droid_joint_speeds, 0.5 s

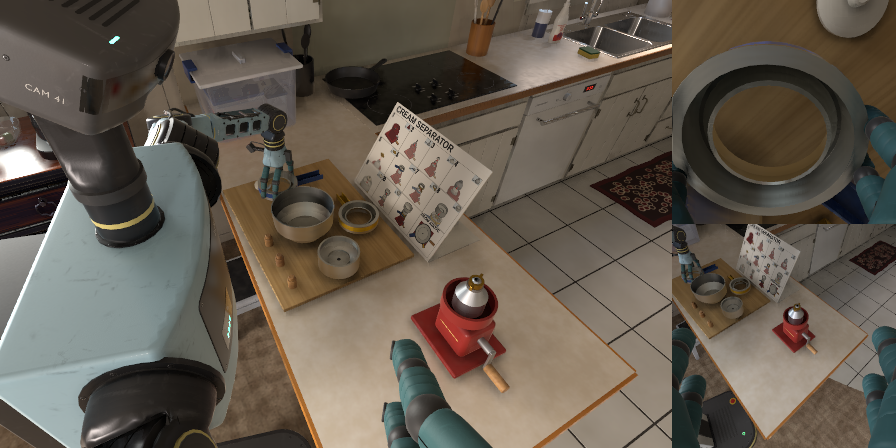R joints 25 86 39 107 -40 96 -107, 309 -296 661, 40 75 -53, 89 -45 4, 112, tips 19 -66 131, 19 66 131, -19 66 131, -19 -66 131. L joints -42 61 36 72 72 -75 -154, 236 672 89, 0 0 -100, 49 87 0, 112, tips 17 54 132, 19 -76 125, -19 -75 126, -19 54 133. Torso joints 899. Base. Camera 198 -347 864, 15 71 -69, 98 -21 0

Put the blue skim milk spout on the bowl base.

[0.00, 0.00, 0.00, 0.00, 0.00, 0.00, 0.00, 0.00, 0.000, 0.000, 0.000, 0.000, 0.000, 0.000, 0.000, 0.000, 0.000, 0.000, 0.000, 0.000, -0.15, -0.02, 0.28, 0.17, -0.02, -0.18, 0.06, 0.12, 0.000, 0.000, 0.000, 0.000, 0.000, 0.000, 0.000, 0.000, 0.000, 0.000, 0.000, 0.000, 0.000, 0.000, 0.000, 0.000]
